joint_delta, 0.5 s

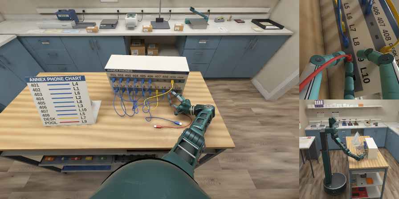R joints 40 44 39 64 -101 -58, 633 -148 64, 78 62 11, 34 -56 75, 25, tips 0 -18 153, 24 14 152, -15 9 155. Torso joints 649. Base. Head 0 50. Camera 107 0 639, 64 0 -77, 0 -100 0

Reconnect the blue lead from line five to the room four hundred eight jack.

R511520464493498479498t500502500i500501500m501499497
